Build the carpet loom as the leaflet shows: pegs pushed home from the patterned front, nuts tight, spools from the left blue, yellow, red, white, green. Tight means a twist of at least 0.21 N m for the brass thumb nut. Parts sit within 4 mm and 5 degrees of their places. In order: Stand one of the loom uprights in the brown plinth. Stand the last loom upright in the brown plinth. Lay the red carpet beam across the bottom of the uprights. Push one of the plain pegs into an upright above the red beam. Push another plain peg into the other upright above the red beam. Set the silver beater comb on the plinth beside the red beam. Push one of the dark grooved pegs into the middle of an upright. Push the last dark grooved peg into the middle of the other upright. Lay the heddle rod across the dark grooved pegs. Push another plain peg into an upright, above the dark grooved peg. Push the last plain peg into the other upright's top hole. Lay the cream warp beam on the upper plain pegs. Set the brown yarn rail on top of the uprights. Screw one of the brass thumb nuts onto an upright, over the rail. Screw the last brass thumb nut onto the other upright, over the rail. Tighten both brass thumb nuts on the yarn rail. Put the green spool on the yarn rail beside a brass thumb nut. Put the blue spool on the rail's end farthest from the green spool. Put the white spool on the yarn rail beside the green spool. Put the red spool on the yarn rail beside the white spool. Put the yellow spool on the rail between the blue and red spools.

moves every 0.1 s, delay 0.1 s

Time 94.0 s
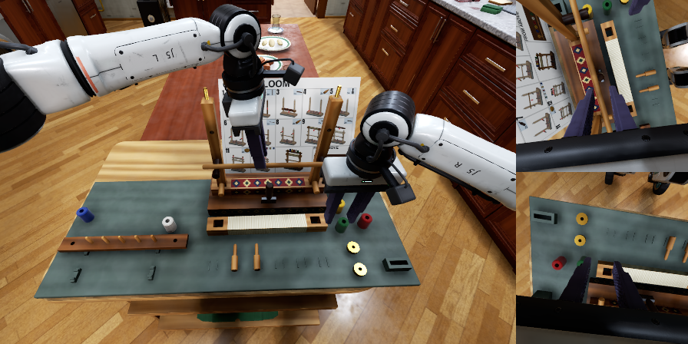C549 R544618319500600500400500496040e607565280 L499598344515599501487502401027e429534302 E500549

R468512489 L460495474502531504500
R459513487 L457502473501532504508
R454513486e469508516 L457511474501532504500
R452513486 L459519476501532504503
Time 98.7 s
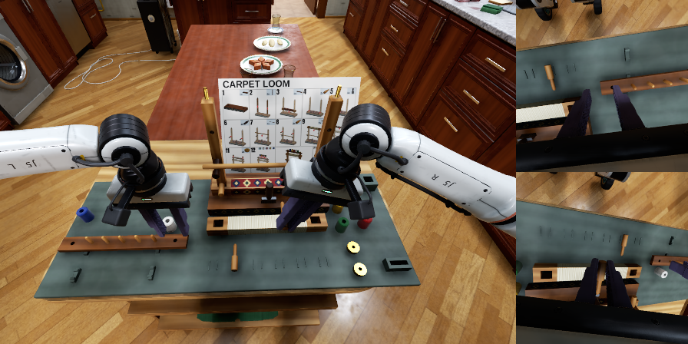C549 R515613314465594499406465496014e601571282 L453624313500600500400500495040e386543280 E500549

R531467523499500514500
R531468524499500514500
R530468526499500514500
R528469527500500513500
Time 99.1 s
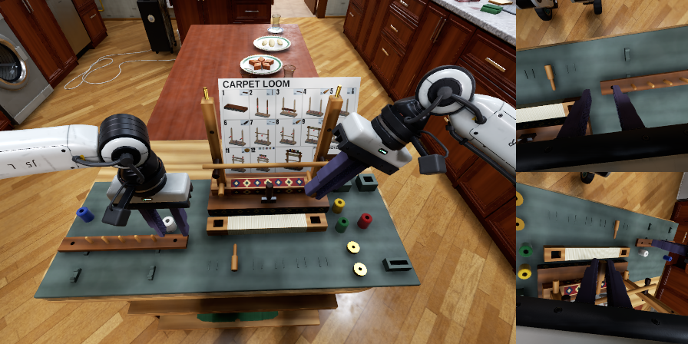C549 R529598325445584497416445497014e613566274 L453624314500600500400500495040e386543280 E500549

R522473525500500512500
R517479523500500510500
R511485518500500507500
R507490513500501504500
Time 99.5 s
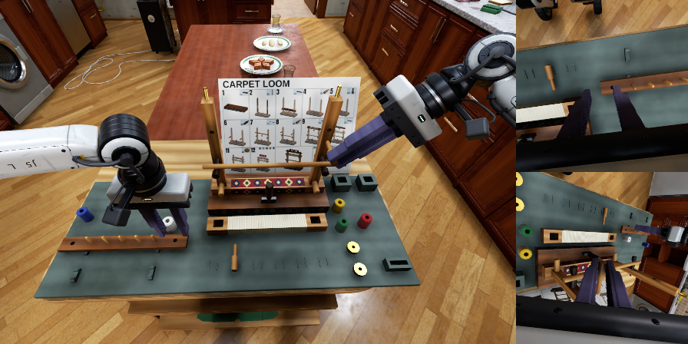C549 R538587336432573497427432497014e615563274 L453624313500600500400500495040e386543280 E500549

R503495506500501502500
hold
hold
R499501505499499500500 L512504497e507498507
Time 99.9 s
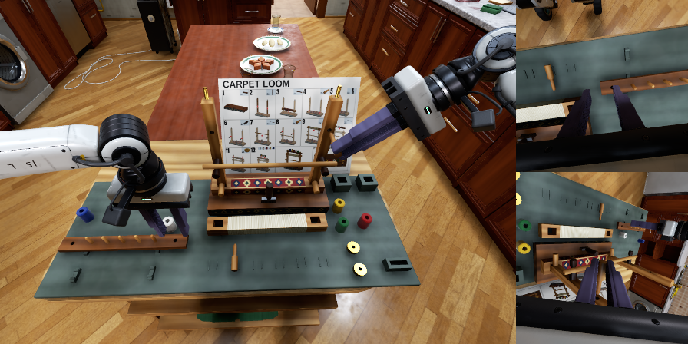C549 R539585338430571497429429497014e614562275 L453624314500600500400500495040e386543281 E500549

R498501508 L524509492e515503513
R499501508 L534511488
R500501507500500499500 L540512484
R500500507 L543514484
